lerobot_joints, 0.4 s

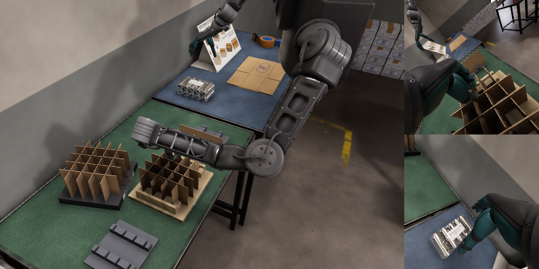R joints 1 119 -38 138 26 -27 89, 374 -390 1047, 0 0 -100, 100 0 0, 96, tips 15 -12 123, 21 106 124, 4 106 125, -13 107 122. L joints 30 40 -36 84 90 -96 -96, 451 236 940, -5 -7 -100, 51 86 -9, 13, tips 15 -32 124, 23 -61 125, 6 -61 125, -10 -40 66. Torso joints 480. Camera 353 1003 1678, 0 -77 -64, -100 -3 3
{"right_j1.pos": 1.0, "right_j2.pos": 118.6, "right_j3.pos": -37.6, "right_j4.pos": 138.3, "right_j5.pos": 26.2, "right_j6.pos": -27.5, "right_j7.pos": 89.2, "right_grip.pos": 100, "right_thumb_x.pos": 14.9, "right_thumb_y.pos": -11.9, "right_thumb_z.pos": 123.1, "right_index_x.pos": 21.1, "right_index_y.pos": 105.6, "right_index_z.pos": 124.2, "right_middle_x.pos": 3.9, "right_middle_y.pos": 106.2, "right_middle_z.pos": 125.3, "right_ring_x.pos": -12.6, "right_ring_y.pos": 106.7, "right_ring_z.pos": 121.6, "left_j1.pos": 29.9, "left_j2.pos": 40.2, "left_j3.pos": -35.6, "left_j4.pos": 84.2, "left_j5.pos": 90.0, "left_j6.pos": -96.2, "left_j7.pos": -95.7, "left_grip.pos": 14, "left_thumb_x.pos": 14.5, "left_thumb_y.pos": -32.4, "left_thumb_z.pos": 123.9, "left_index_x.pos": 23.2, "left_index_y.pos": -61.0, "left_index_z.pos": 125.5, "left_middle_x.pos": 5.9, "left_middle_y.pos": -60.7, "left_middle_z.pos": 125.1, "left_ring_x.pos": -9.8, "left_ring_y.pos": -40.1, "left_ring_z.pos": 65.6, "t1.pos": 480.1}

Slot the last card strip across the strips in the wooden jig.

{"right_j1.pos": 0.9, "right_j2.pos": 118.6, "right_j3.pos": -37.6, "right_j4.pos": 138.3, "right_j5.pos": 26.2, "right_j6.pos": -27.5, "right_j7.pos": 89.2, "right_grip.pos": 100, "right_thumb_x.pos": 14.9, "right_thumb_y.pos": -11.9, "right_thumb_z.pos": 123.1, "right_index_x.pos": 21.1, "right_index_y.pos": 105.6, "right_index_z.pos": 124.3, "right_middle_x.pos": 3.9, "right_middle_y.pos": 106.2, "right_middle_z.pos": 125.3, "right_ring_x.pos": -12.6, "right_ring_y.pos": 106.7, "right_ring_z.pos": 121.6, "left_j1.pos": 26.9, "left_j2.pos": 38.7, "left_j3.pos": -37.4, "left_j4.pos": 98.6, "left_j5.pos": 85.8, "left_j6.pos": -91.7, "left_j7.pos": -80.4, "left_grip.pos": 14, "left_thumb_x.pos": 14.5, "left_thumb_y.pos": -32.6, "left_thumb_z.pos": 123.9, "left_index_x.pos": 23.3, "left_index_y.pos": -61.2, "left_index_z.pos": 126.0, "left_middle_x.pos": 5.9, "left_middle_y.pos": -61.6, "left_middle_z.pos": 125.4, "left_ring_x.pos": -9.8, "left_ring_y.pos": -40.2, "left_ring_z.pos": 65.9, "t1.pos": 480.1}
